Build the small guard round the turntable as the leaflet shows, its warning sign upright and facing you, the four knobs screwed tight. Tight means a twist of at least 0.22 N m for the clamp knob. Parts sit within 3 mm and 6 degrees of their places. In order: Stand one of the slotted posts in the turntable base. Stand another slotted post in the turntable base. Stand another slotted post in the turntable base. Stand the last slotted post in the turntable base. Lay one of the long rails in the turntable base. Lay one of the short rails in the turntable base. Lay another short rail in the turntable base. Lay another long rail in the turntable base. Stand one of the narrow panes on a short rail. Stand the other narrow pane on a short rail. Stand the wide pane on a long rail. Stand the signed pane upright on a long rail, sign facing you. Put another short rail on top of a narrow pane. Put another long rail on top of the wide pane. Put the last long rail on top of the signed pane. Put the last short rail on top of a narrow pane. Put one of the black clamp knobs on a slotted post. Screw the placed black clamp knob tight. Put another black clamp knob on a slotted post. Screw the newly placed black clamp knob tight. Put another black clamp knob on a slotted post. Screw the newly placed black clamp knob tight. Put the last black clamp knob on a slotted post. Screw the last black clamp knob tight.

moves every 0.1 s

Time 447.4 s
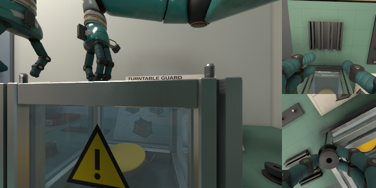C500 R467489316500600501580500440025t500477646i512519646m488519646e540441309 L423483307500600499520501598043t500531645i512470646m488470646e384438245 E483500

R500500500500511500500
R500500500500511500500
R500500500500511500500
R500500500500511500500
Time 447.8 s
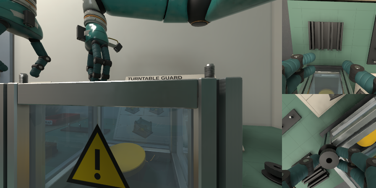C500 R467489316500600501569500427025t500477646i512519646m488519646e540440309 L423483307500600499520501598043t500531645i512470646m488470646e384438245 E483500

R500500500500510500500
R500500500500510500500
R500500500500511500500
R500500500500511500500
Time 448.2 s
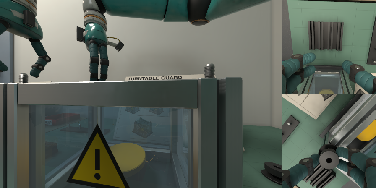C500 R467489316500600501556500417025t500477646i512519646m488519646e540440308 L423483307500600499520501598043t500531645i512470646m488470646e384438245 E483500

R500500500500511500500
R500500500500511500500
R500500500500510500500
R500500500500510500500
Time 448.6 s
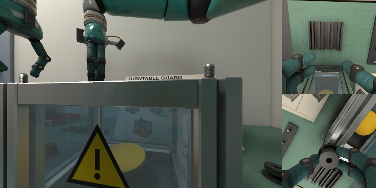C500 R467489316500600501542500409025t500478646i512519646m488519646e540439308 L423483307500600499520501598043t500531645i512470646m488470646e384438245 E483500

R500500500500509500500
R500500500500505500500
hold
hold
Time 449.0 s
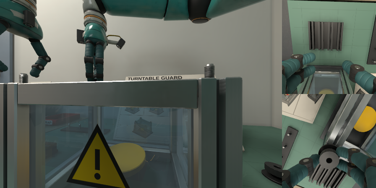C500 R467489316501600501534500406025t500478646i512519646m488519646e540439308 L423483307500600499520501598043t500531645i512470646m488470646e384438245 E483500

R500500500500505501500
R500500500500519501500
R500500500500530500500
R500500501500533500500
